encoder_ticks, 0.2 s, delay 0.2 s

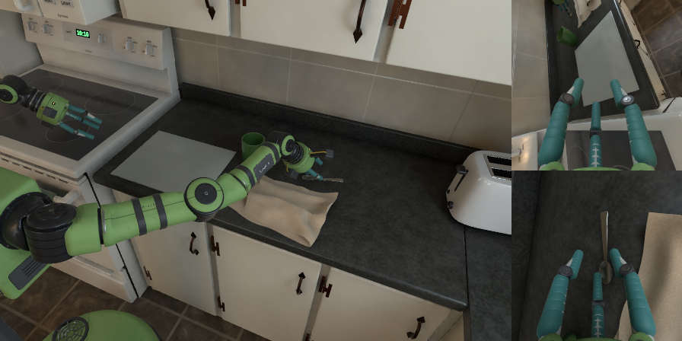R joints 76 45 -52 35 46 -57 -143, 682 -599 43, 55 -38 -74, -70 -69 -17, 47. L joints 138 56 -128 130 -67 23 -32, 438 49 182, 36 -74 -57, -90 -12 -41, 47. Torso joints 646. Camera -168 -734 774, 70 28 -66, 39 -92 2
2908,2563,1456,2441,2574,1402,424,47,3614,2683,597,3528,1291,2308,1683,47,646

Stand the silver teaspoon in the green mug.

2911,2523,1448,2427,2477,1382,690,47,3614,2683,596,3529,1291,2308,1683,47,646
